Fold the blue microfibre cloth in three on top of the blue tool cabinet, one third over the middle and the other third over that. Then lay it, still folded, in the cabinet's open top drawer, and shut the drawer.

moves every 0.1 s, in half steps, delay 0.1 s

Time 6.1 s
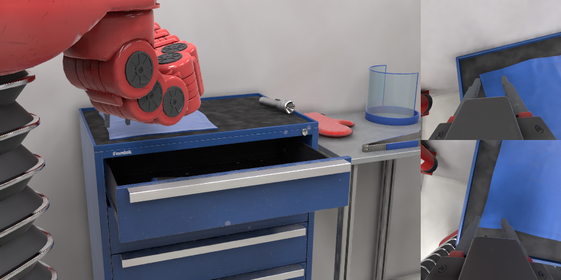C517 R432599613487596525590501543048e462533550 L413601677491583555599500517049e401533593

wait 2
R502496496 L501496494
R503496494 L501494494
L501492494
L501494494
hold
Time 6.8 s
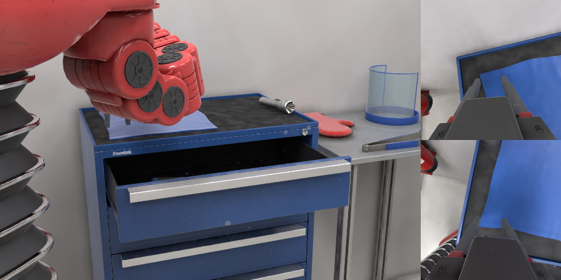C517 R433599613487596525590501543049e462533550 L413600677491583555599499517049e401532593

hold
hold
R501502496 L502500498
R501508496 L502506500e503522508
R501516496e498520502 L502512500e501534510
R498520498 L500516502500500500500
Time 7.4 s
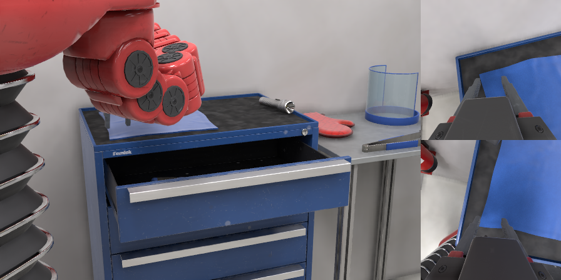C517 R433600613487596525590500543049e462533550 L413601677491583554599500516049e401533593

R498524498 L500514502500500500500
R500522498 L500516502
R502520498 L502516500
R502516498 L500512498
R502510498 L498506498
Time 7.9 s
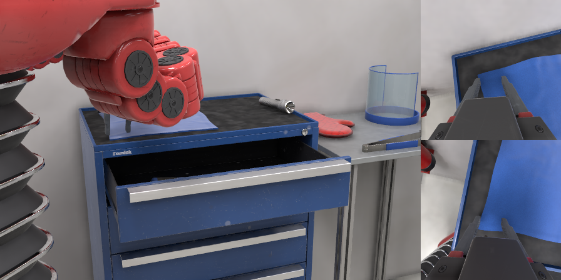C517 R432606613487596525590501543049e462537550 L413605678491584554599500517049e401538594

hold
R502500496 L498496498500500500497
hold
hold
L502496496
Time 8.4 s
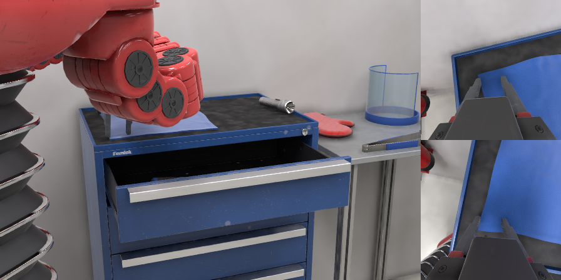C517 R432607613487596525590501543049e461538550 L413606678491584554599500517046e401539595

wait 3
R501500496 L501498496500500500505
R501502496 L501500496
R502506496 L502502496
R502508496 L502502496502500500496
R502508496 L502502496
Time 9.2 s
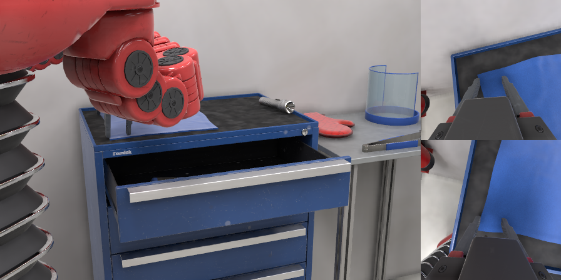C517 R432607613487596525590500543048e461538550 L413607678491584554599500517051e401539595

R504510497 L502504496
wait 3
R502510498
hold
L502502496498500500504
hold
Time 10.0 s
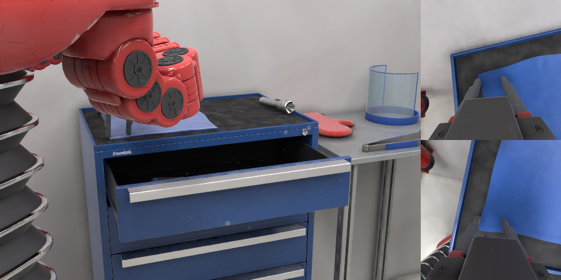C517 R433607613487596526590500543048e462538550 L413607678491583555599499517047e402540595

hold
L502504498500500500496
hold
hold
hold
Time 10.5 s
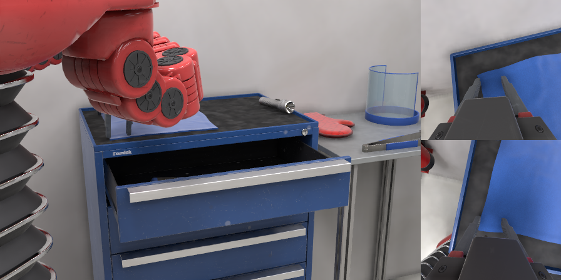C517 R433607613487596526590500543048e462538550 L413607678491583555599499517047e402540595

R502506498498500500494 L502502498498500500496
R502504498498500500490 L502500498498500500490
hold
hold
R500504498
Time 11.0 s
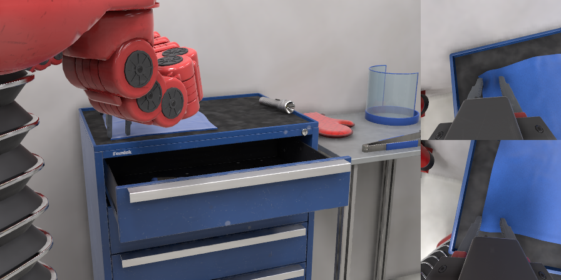C517 R433607613488596525590500543039e462538550 L414607678491584554599499517037e402540595

R500504498500500500495 L500500498500500500497
hold
R500504498500500500495 L500500498500500500495
hold
hold
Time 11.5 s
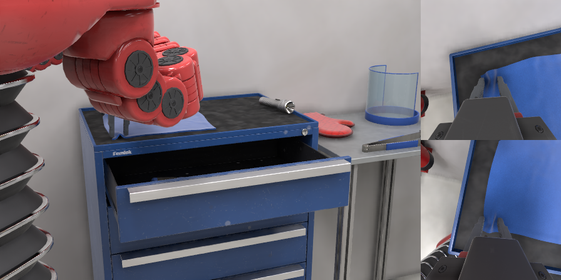C517 R433607613488596525590500544030e461538550 L414607678491584554599499517029e402540595

hold
R500504498500500502496 L498500498500500502496
hold
hold
hold
R500504498500500500494 L498500498500500500495
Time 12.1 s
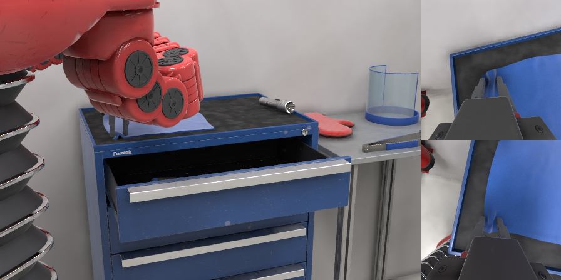C517 R433607613487596526590500544026e462538550 L414607678491583554599500517026e402540595

hold
hold
hold
R501504496498500500496 L500500498500500500495
hold
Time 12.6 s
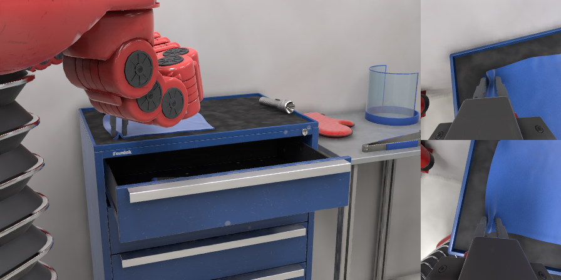C517 R433607613487596526590500544017e462538550 L414607678491583554599500517016e402540595

hold
hold
R500504498500500500495 L498500498500500500496
hold
R500504498500500500496 L498500498500500500496
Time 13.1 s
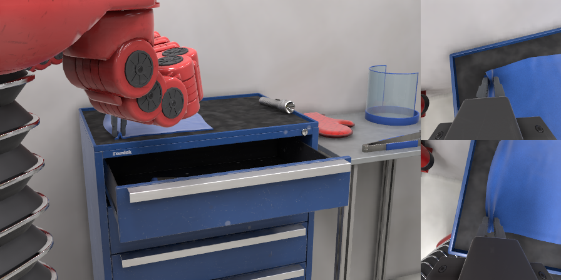C517 R433607613488596525590500544013e461538550 L414607678491583554599500517012e402540595

hold
R501504496500502502496 L500500498500500500497
hold
hold
hold
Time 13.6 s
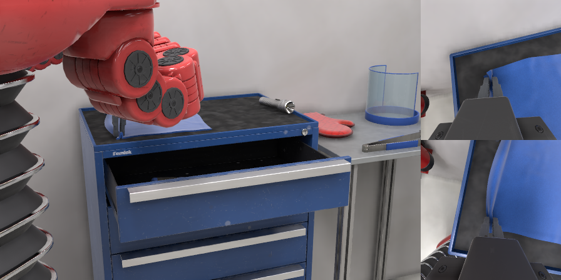C517 R433607613487596526590500543007e462538550 L414607678491583554599500517007e402540595

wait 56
R499498496498498500500 L498494498
R499492496 L499490496
R497486494 L497484494
R497482492498500498500 L495478491
R497476492 L493474489
R495474489498500500490 L495472489
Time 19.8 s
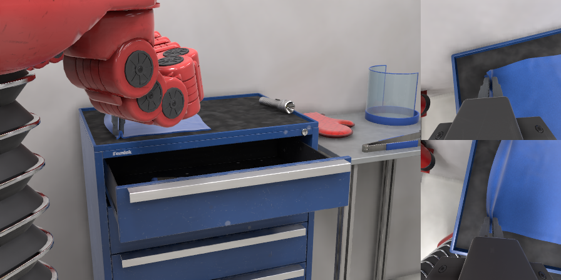C517 R432606613487596525590500544006e461537550 L413605678491583554599500517006e401538594

R493474491498500500500 L493474489
R493476489498500500500 L493474489498500500500
R492476487496500498500 L490474487
R490476485 L488472486496500499500
R488476482496502499500 L486472486496498498500
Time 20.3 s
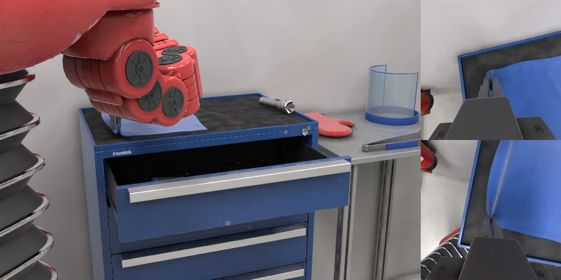C517 R431601611488596524590500544005e460535550 L411600676491584554599500517006e399534592

R486478480496502499500 L488474484496498499500
R489478478494502499500 L486476480496498499500
R489476478494500497500 L485476478496500499500
R489476478 L483476478496498499500
R485478478496500498500 L483478476496498498500
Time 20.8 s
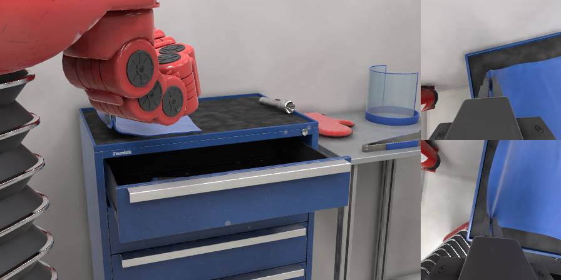C517 R428596608490597521590501543005e458532549 L408595672491585551598500518006e395531591

R483480478496500498500 L483482476496498499500
R483480476 L481484475494498499500
R485480476496502498500 L483484476
R487482476 L483482476496500499500
R485484474494500499500 L483482474496500499500
